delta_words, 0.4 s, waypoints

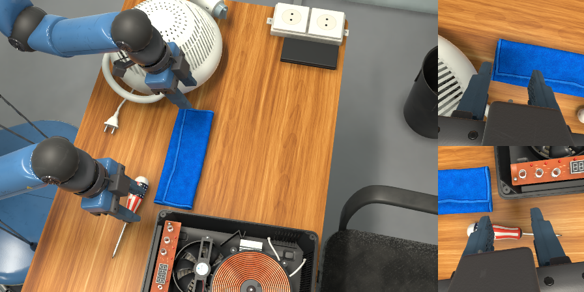R -183 980 336, 43 90 -3, -9 1 -100, 46. L -85 974 586, 38 92 -4, -18 3 -98, 46. Camera 1108, -1 90 43, 100 1 0

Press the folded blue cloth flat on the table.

R left 21 up 14 near 23 tipnear 1 ccw 2 tipright 3 L up 19 away 1 tipnear 1 tipright 1
